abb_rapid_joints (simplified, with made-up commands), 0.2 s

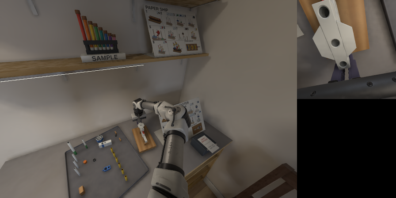R joints 26 100 -115 72 106 -66 22, 873 79 73, 8 2 -100, -35 94 0, 9. Torso joints 683. Base. Head 0 31. Camera 260 0 698, 85 0 -52, 0 -100 0
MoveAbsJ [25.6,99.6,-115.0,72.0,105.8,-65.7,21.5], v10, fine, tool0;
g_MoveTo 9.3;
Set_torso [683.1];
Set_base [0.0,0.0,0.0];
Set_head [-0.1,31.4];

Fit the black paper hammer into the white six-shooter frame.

MoveAbsJ [25.5,99.5,-115.0,71.9,105.7,-65.6,21.6], v10, fine, tool0;
g_MoveTo 23.3;
Set_base [0.1,0.0,0.0];
Set_head [0.0,31.3];
